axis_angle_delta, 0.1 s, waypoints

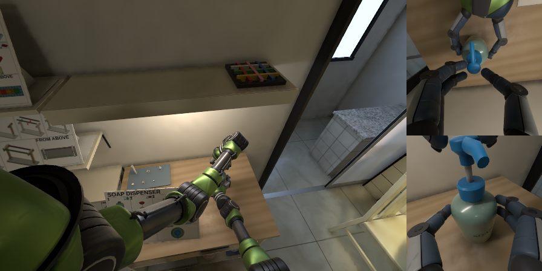R 641 128 89, 94 16 -31, 17 -99 0, 74, tips 0 -47 145, 12 44 146, -12 45 146. L 648 133 187, 7 -2 -100, -25 97 -3, 24, tips 0 21 144, 12 -21 146, -12 -20 146. Base. Camera 111 30 970, 66 26 -71, 36 -93 0

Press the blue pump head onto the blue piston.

right position: -0.6 0.0 0.2; rotation: 0.38 0.41 0.83 0.3; gripper: 10.0; thumb: 0.0 -1.5 0.0; index: 0.0 1.6 0.1; middle: 0.0 1.5 0.1
left position: -0.1 0.1 5.3; rotation: -0.02 -0.80 -0.60 10.1; gripper: 4.5; thumb: 0.0 1.0 0.1; index: 0.0 -1.0 0.0; middle: 0.0 -1.1 0.0
base: 0.0 0.0 0.0
